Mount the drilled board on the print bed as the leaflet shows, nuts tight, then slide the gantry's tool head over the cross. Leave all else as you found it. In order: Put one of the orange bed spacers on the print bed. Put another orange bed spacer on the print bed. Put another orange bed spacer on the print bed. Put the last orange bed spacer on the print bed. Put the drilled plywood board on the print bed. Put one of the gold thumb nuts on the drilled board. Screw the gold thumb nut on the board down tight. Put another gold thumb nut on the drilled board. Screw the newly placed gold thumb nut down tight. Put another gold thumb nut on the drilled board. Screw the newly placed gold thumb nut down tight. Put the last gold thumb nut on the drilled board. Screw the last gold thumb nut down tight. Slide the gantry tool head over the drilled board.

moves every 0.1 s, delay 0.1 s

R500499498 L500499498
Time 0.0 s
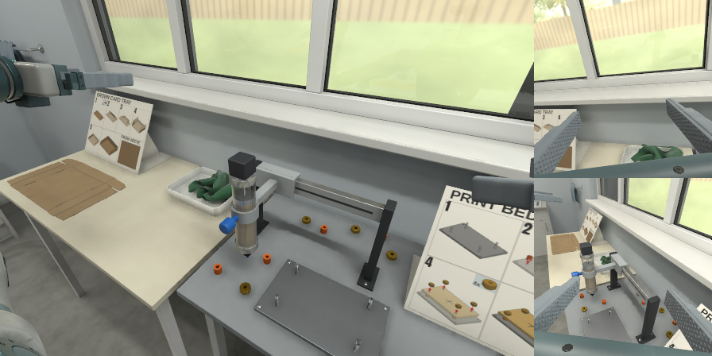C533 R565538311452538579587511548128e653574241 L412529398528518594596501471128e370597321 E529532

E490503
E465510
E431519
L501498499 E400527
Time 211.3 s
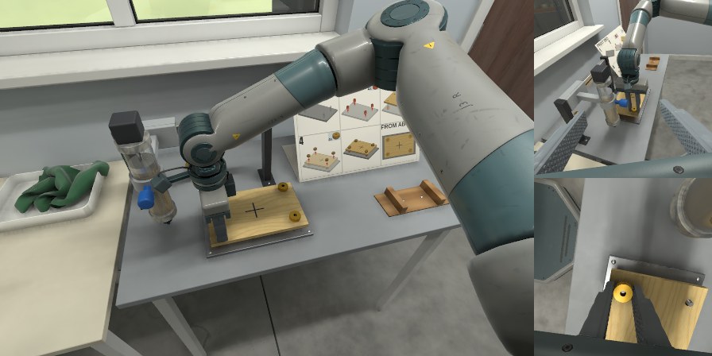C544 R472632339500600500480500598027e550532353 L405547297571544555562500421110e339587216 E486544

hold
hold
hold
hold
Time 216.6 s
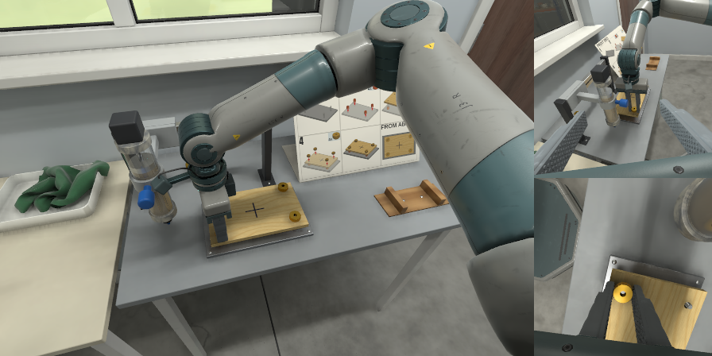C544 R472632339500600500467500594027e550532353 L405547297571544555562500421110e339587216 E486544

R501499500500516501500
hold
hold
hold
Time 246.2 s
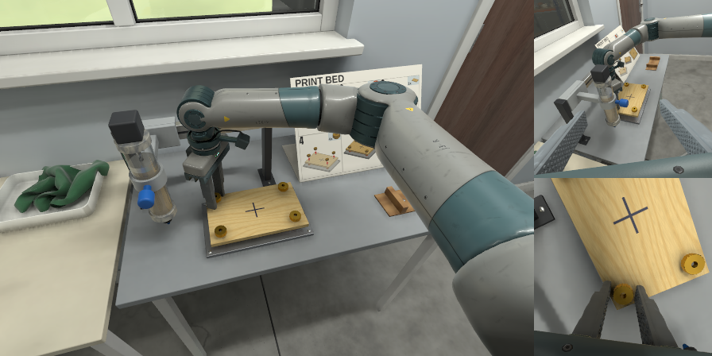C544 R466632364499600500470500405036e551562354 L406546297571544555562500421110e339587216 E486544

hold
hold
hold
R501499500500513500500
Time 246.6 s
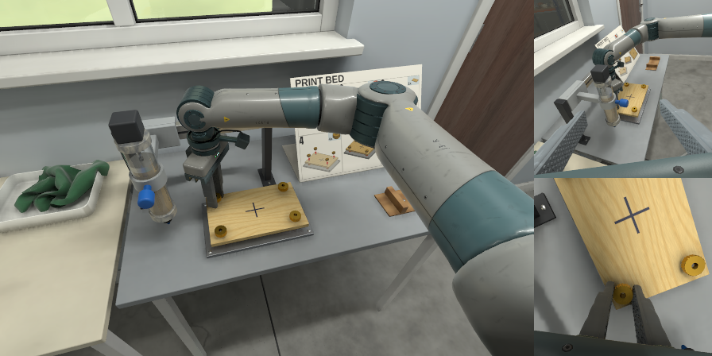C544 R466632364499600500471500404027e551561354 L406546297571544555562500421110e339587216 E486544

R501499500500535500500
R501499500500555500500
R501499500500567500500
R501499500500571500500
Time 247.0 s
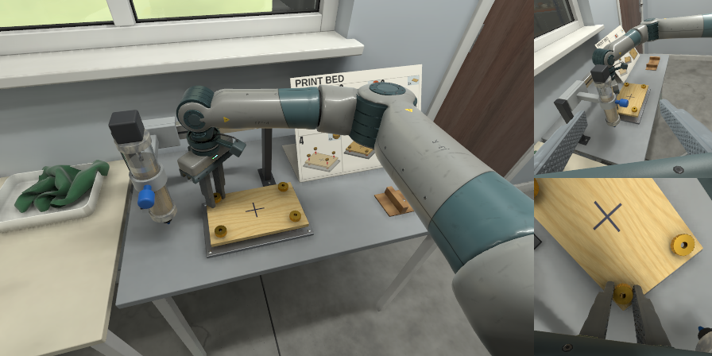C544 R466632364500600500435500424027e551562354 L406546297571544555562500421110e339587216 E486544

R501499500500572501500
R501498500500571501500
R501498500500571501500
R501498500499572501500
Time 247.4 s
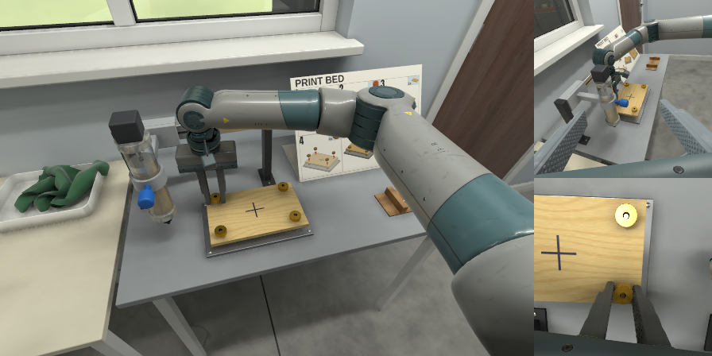C544 R466632364500600501401500486027e551564354 L406546297571544555562500421110e339587216 E486544

R501498500499572501500
R501498500500559501500
R501498500500536501500
hold
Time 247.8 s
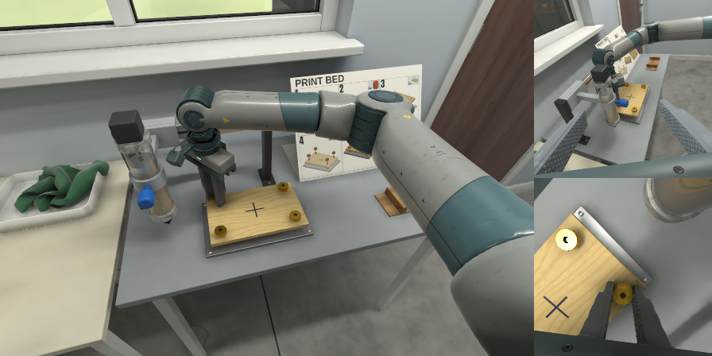C544 R466632364500600500426500567027e551565354 L406546297571544555562500421110e339587216 E486544

hold
R501498500501501500500
hold
hold
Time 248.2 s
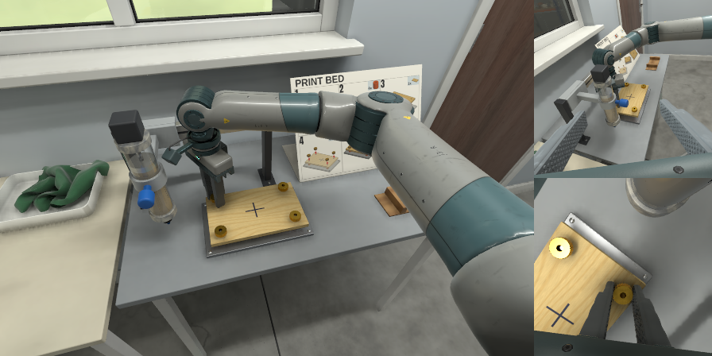C544 R466632364500600500431500573027e551566354 L406546297571544555562500421110e339587216 E486544

R501498500500500500510
R501498500500500501509
hold
hold
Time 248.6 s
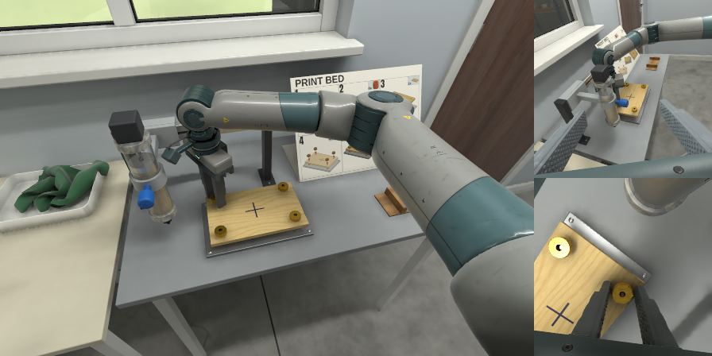C544 R466632365500600500432500573036e551566354 L406546297571544555562500421110e339587216 E486544

R501500499500496500500
R501499499500477500500
R501499499501454500500
R501499499501438500500
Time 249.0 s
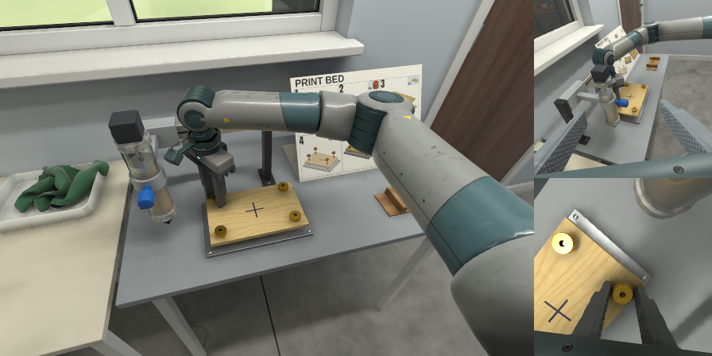C544 R466632365499600500422499563036e551566354 L406546297571544555562500421110e339587216 E486544

R501499499501431500500
R501499499501430499500
R501499500501429499500
R501499500501429499500
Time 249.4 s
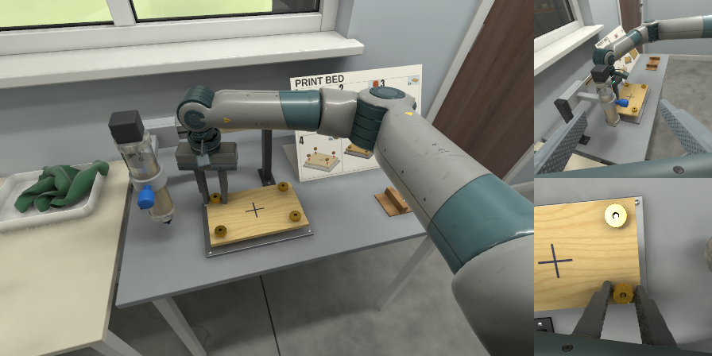C544 R466632364499600501401499489036e551564354 L406546297571544555562500421110e339587216 E486544

R501499500500429500500
R501499499500429500500
R501499499500433500500
R501499499500452500500
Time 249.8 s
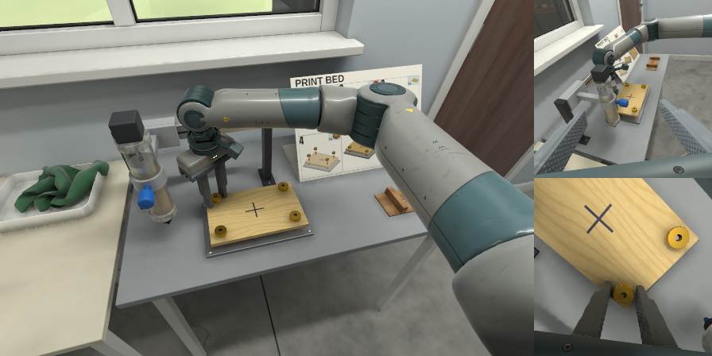C544 R466632365499600500442500419036e551562354 L406546297571544555562500421110e339587216 E486544

R501499499500474500500
hold
R501499499501498500464
hold
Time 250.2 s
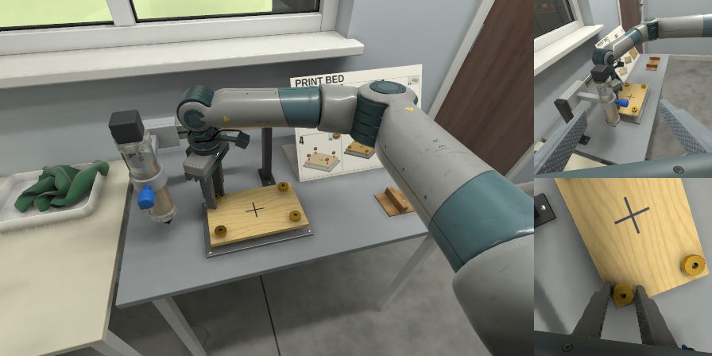C544 R466632364499600500471500404036e551561354 L406546297571544555562500421110e339587216 E486544

hold
hold
R501499500500504500500
R501499500500523500500
R501499500500546500500
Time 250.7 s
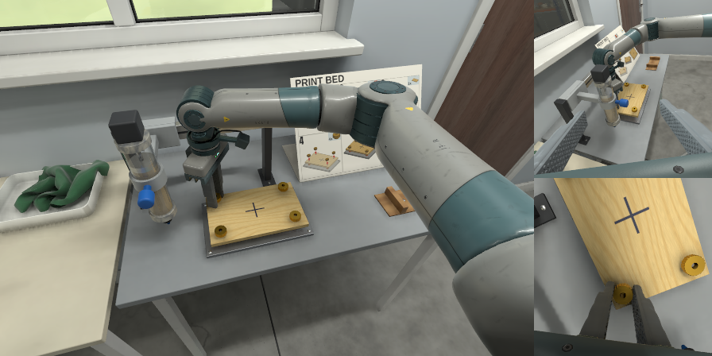C544 R466632364499600500470500404027e551561354 L406546297571544555562500421110e339587216 E486544

R501499500500562500500
R501499500500569500500
R501499500500571501500
R501499500500571501500
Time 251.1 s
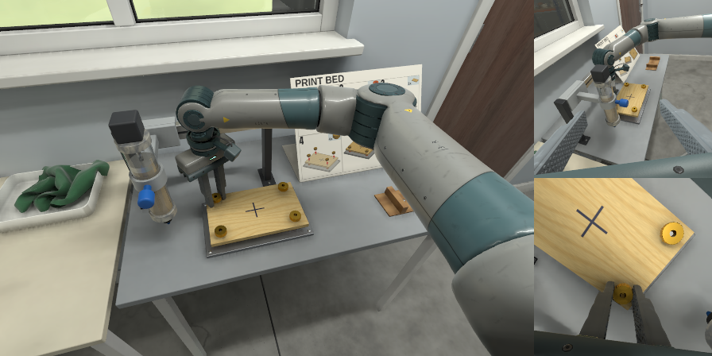C544 R466632364500600500421500439027e551562354 L406546297571544555562500421110e339587216 E486544

R501499500500571501500
R501499500499571501500
R501498500499571501500
R501498500500567501500
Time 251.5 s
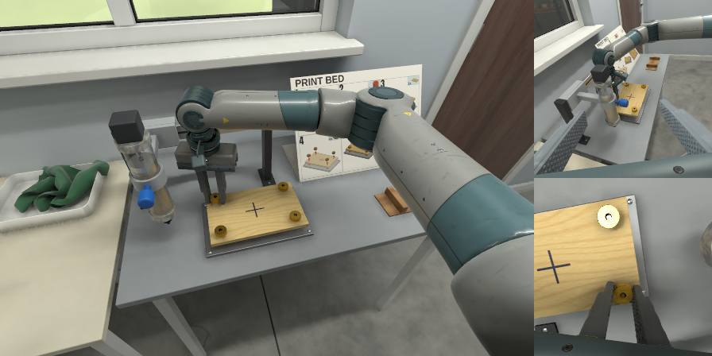C544 R466632364500600501402500518027e551564354 L406546297571544555562500421110e339587216 E486544

R501498500500548501500
hold
hold
hold
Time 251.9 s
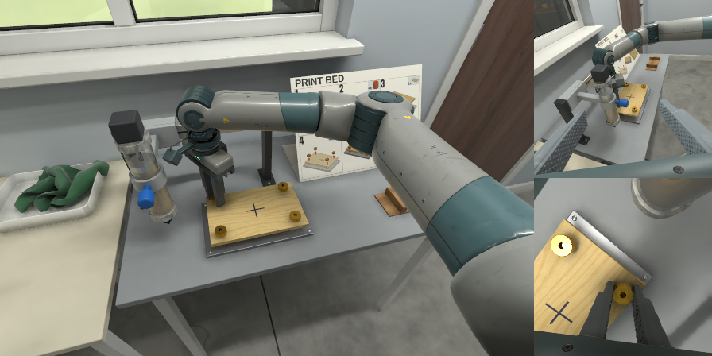C544 R466632364500600500430500571027e551566354 L406546297571544555562500421110e339587216 E486544

hold
R501498500501500500510
R501498500501500500509
R501499499
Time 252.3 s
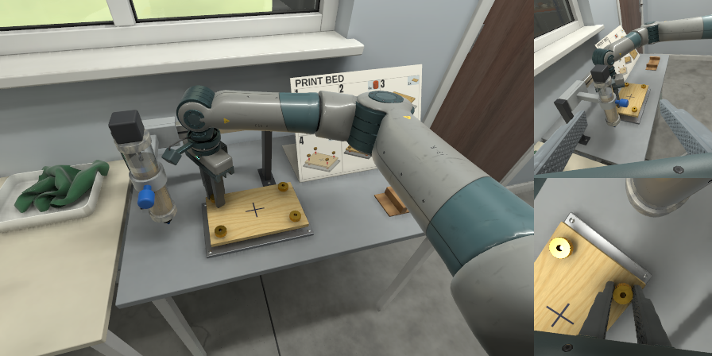C544 R466632364500600500431500573028e551566354 L406546297571544555562500421110e339587216 E486544

hold
R501500499500496500500
R501499499500477500500
R501499499500455500500
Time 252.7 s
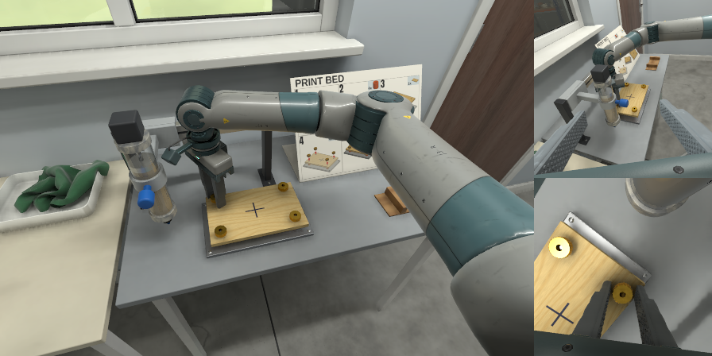C544 R466632365500600501431499572036e551565354 L406546297571544555562500421110e339587216 E486544

R501499499500438500500
R501499499500431500500
R501499500500429500500
R501499500501429500500
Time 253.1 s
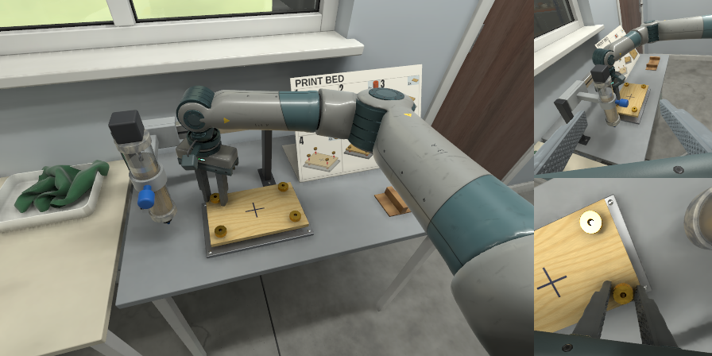C544 R466632364500600500404500530036e551564354 L406546297571544555562500421110e339587216 E486544

R501499500501429500500
R501499499501429500500
R501499499500429500500
R501499499500433499500
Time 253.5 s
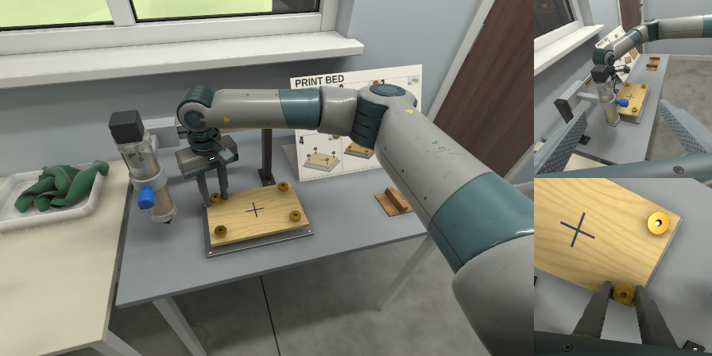C544 R466632365499600501414500449036e551562354 L406546297571544555562500421110e339587216 E486544

R501499499500452500500
hold
hold
R502499500501498500464
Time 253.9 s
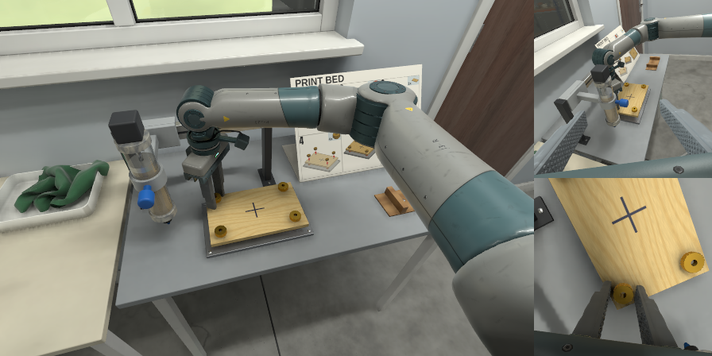C544 R466632364499600500469500405036e551561354 L406546297571544555562500421110e339587216 E486544

hold
hold
R501499500
R501499500500504500500
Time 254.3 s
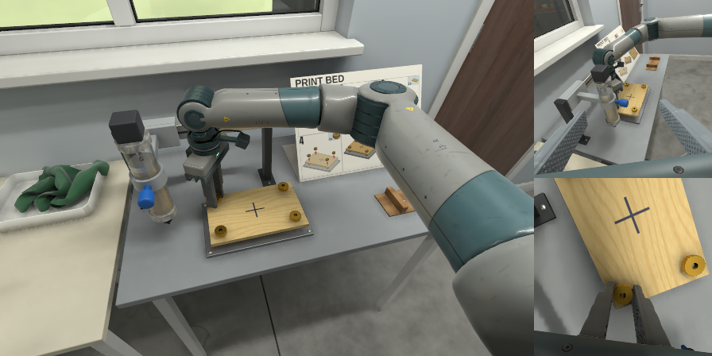C544 R466632364499600500471500404027e551561355 L406546297571544555562500421110e339587216 E486544

R501499500500523500500
R501499500500546500500
R501499500500563500500
R501499500500570500500
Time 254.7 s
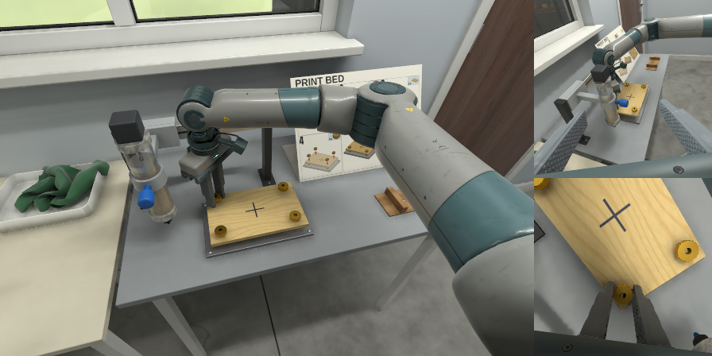C544 R466632364500600500443500418027e551562354 L406546297571544555562500421110e339587216 E486544

R501499500500571501500
R501499500500571501500
R501499500500572501500
R501499500499572501500
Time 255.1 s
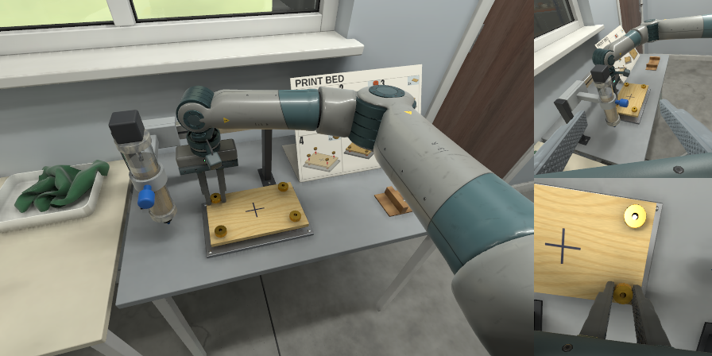C544 R466632364500600501401500486027e551563354 L406546297571544555562500421110e339587216 E486544

R501498500499572501500
R501498500500568501500
R501498500500548501500
R501498500500526501500
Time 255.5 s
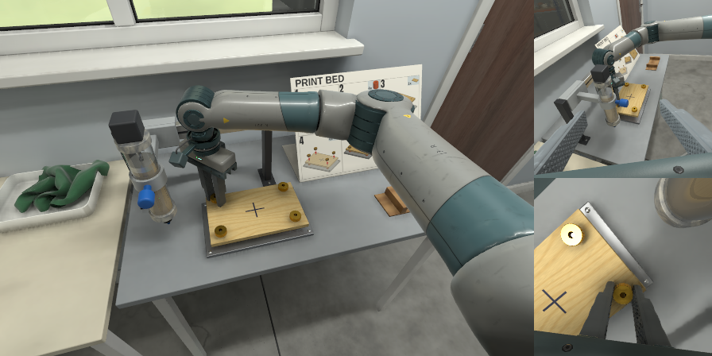C544 R466632364500600500422500562027e551565354 L406546297571544555562500421110e339587216 E486544

hold
hold
hold
hold
R501498500501500500510
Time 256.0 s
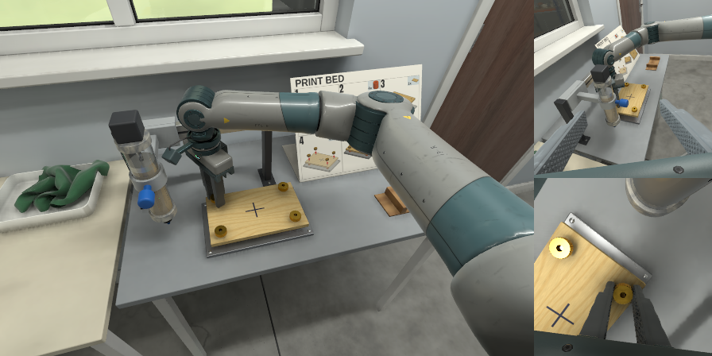C544 R466632364500600500431500573027e551566354 L406546297571544555562500421110e339587216 E486544

R501498500501500500509
hold
hold
R501500499500487500500
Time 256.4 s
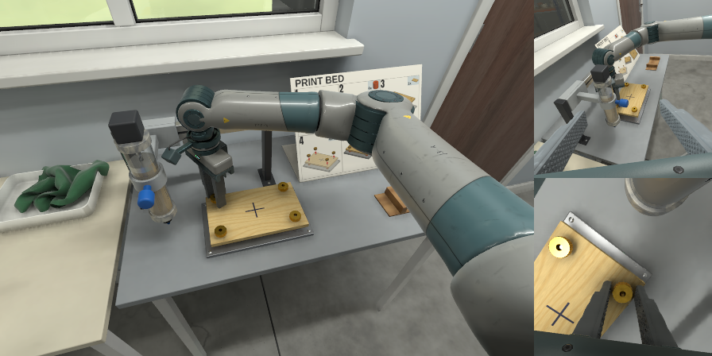C544 R466632365500600501432499573036e551565354 L406546297571544555562500421110e339587216 E486544

R501500499500465500500
R501499499500445500500
R501499499500434500500
R501499499500430500500
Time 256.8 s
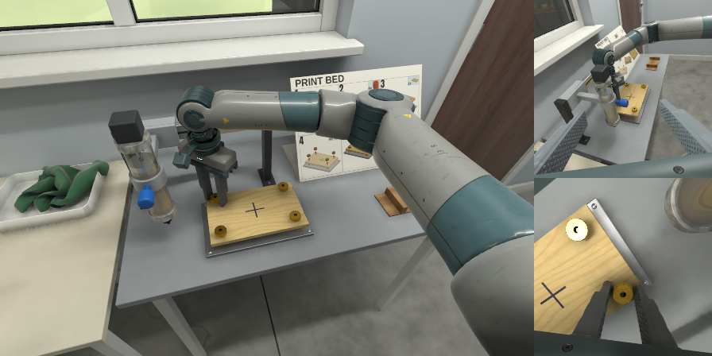C544 R466632364500600500408500539036e551565354 L406546297571544555562500421110e339587216 E486544

R501499499500429500500
R501498500501429500500
R501499500501429500500
R501499499501429500500
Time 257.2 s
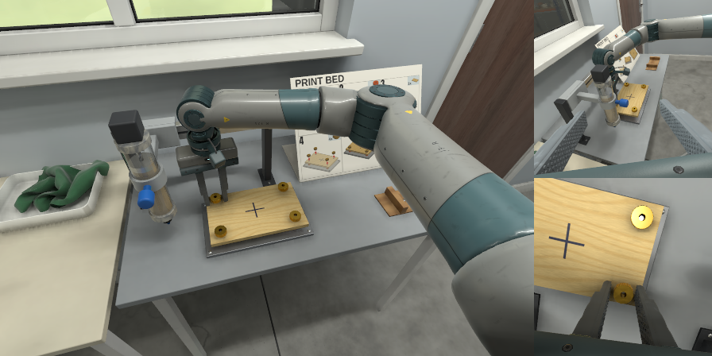C544 R466632365500600500409500458036e551563354 L406546297571544555562500421110e339587216 E486544

R501499499500429500500
R501499499500442500500
R501499500500464500500
hold
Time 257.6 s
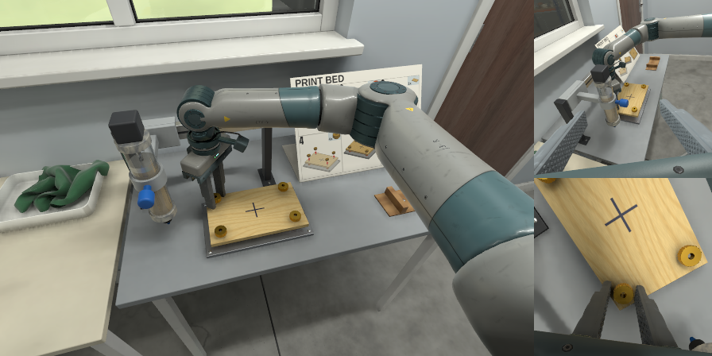C544 R466632364499600500463500407036e551562354 L406546297571544555562500421110e339587216 E486544

hold
R501499499501499500464
hold
hold
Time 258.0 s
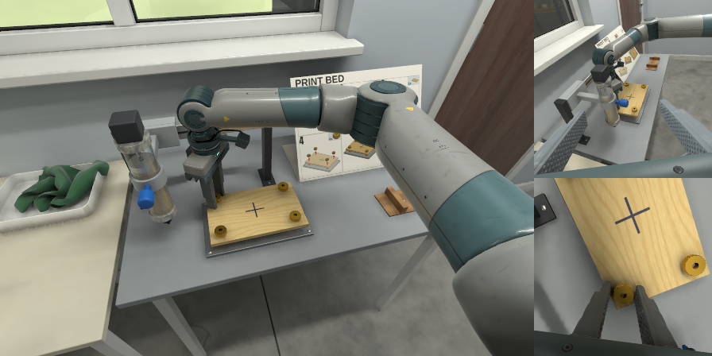C544 R466632364499600500470500404036e551561354 L406546297571544555562500421110e339587216 E486544

hold
hold
hold
hold
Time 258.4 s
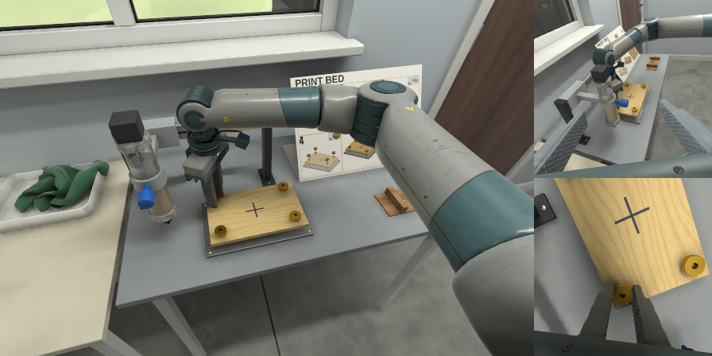C544 R466632364499600501471500404027e551561354 L406546297571544555562500421110e339587216 E486544

hold
R501499500500513500500
R501499500499535500500
R501499500499555500500
R501499500499566501500
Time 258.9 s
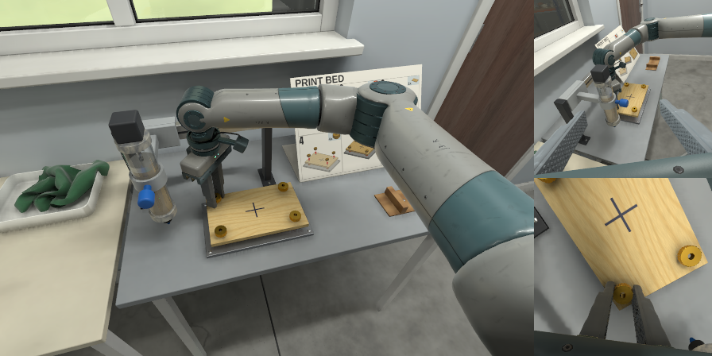C544 R466632364500600501458500409027e551562354 L406546297571544555562500421110e339587216 E486544

R501499500500570501500
R501499500500572501500
R501499500499572501500
R501499500499572501500
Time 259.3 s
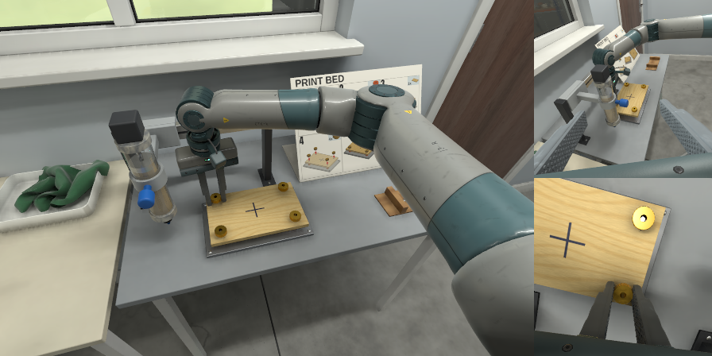C544 R466632364500600501406500466027e551563354 L406546297571544555562500421110e339587216 E486544

R501499500500572501500
R501498500500572501500
R501498500500559501500
R501498500500537501500
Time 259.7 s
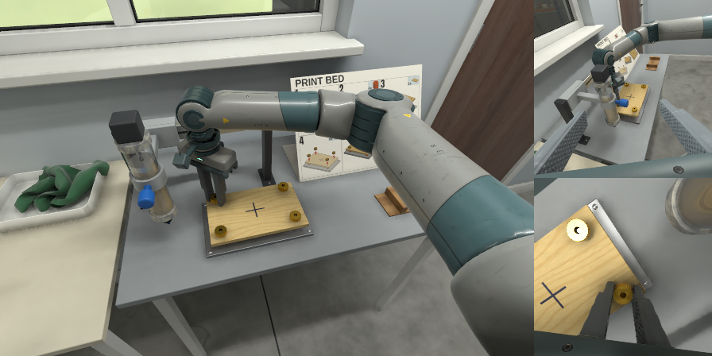C544 R466632364500600500417500556027e551565354 L406546297571544555562500421110e339587216 E486544

hold
hold
hold
hold
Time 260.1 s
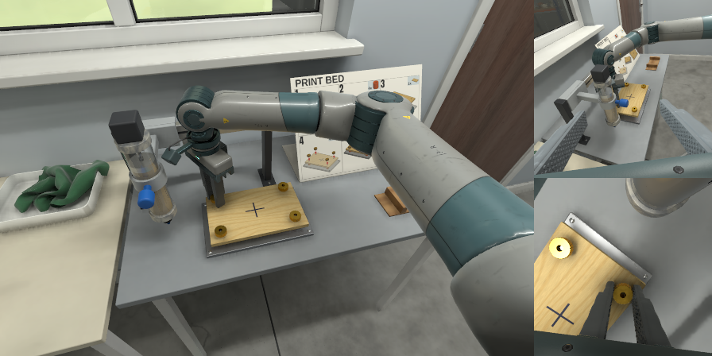C544 R466632364500600500431500573027e551566354 L406546297571544555562500421110e339587216 E486544

R501498500500500501510
R501498500500500501509
hold
hold
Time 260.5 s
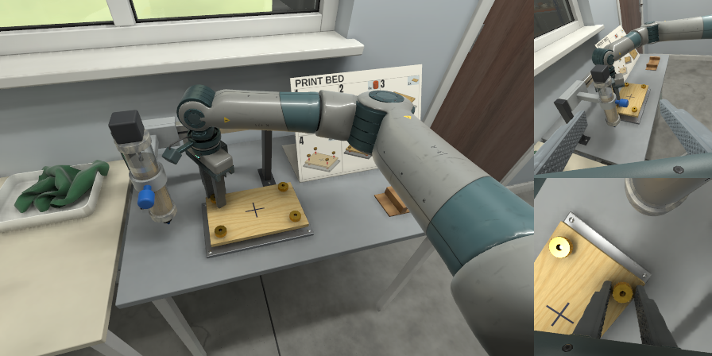C544 R466632365499600500431500573036e551566354 L406546297571544555562500421110e339587216 E486544

R501500499501496500500
R501500499501477500500
R501499499501455500500
R501499499500438500500
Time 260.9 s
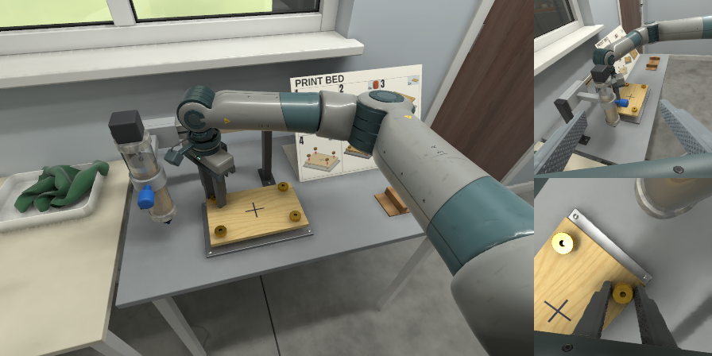C544 R466632364499600501426499568036e551565354 L406546297571544555562500421110e339587216 E486544

R501499499500431499500
R501499500501429499500
R501498500501429500500
R501498499501429500500
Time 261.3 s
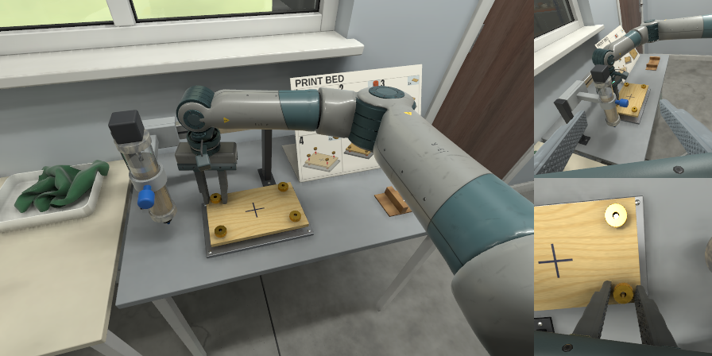C544 R466632364500600501401500488036e551564354 L406546297571544555562500421110e339587216 E486544

R501499499500429500500
R501499499500429500500
R501499499500433500500
R501499500501452500500
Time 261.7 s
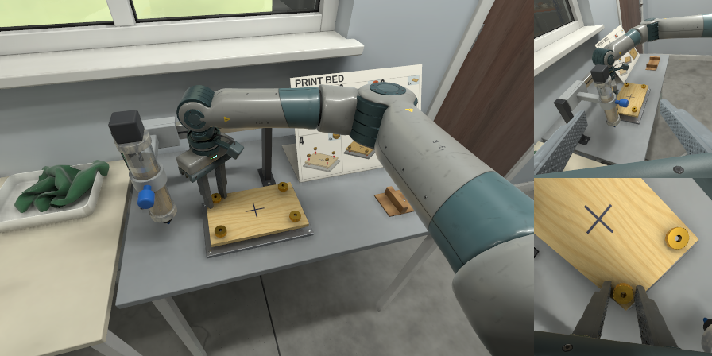C544 R466632364499600500442500419036e551562354 L406546297571544555562500421110e339587216 E486544

hold
hold
R501499499500498500464
hold
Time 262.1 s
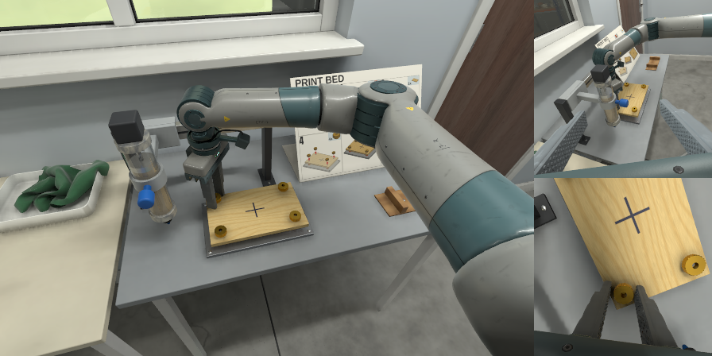C544 R466632365499600500470500405036e551561354 L406546297571544555562500421110e339587216 E486544

hold
hold
R501499500500504500500
R501499500500523500500
R501499500500546500500
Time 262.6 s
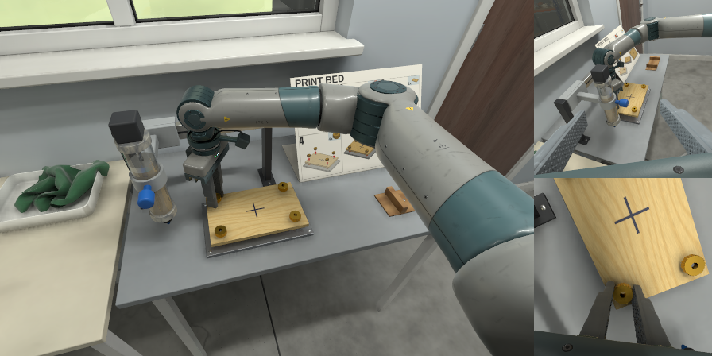C544 R466632364499600500470500405027e551561354 L406546297571544555562500421110e339587216 E486544

R501499500500563500500
R501499500499569500500
R501499500499571501500
R501499500499571501500
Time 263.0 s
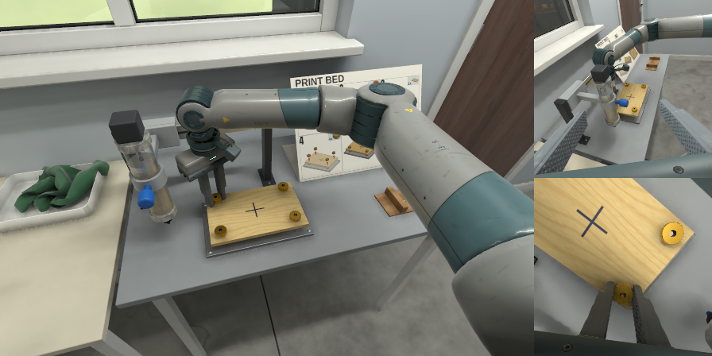C544 R466632364500600501421500439027e551562354 L406546297571544555562500421110e339587216 E486544

R501499500500571501500
R501499500500571501500
R501499500500572501500
R501499500500568501500
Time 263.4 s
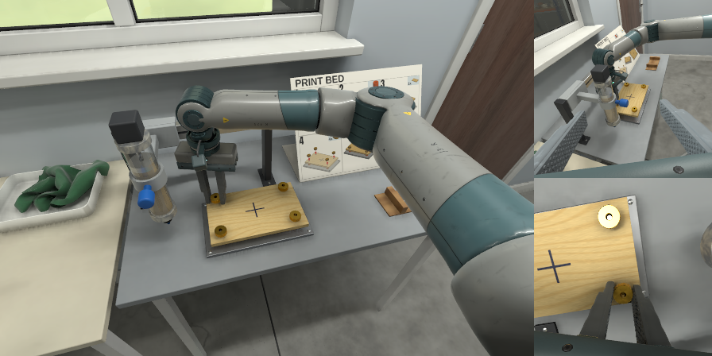C544 R466632364500600500402500517027e551564354 L406546297571544555562500421110e339587216 E486544

R501499500500548501500
R501499500500526501500
hold
hold
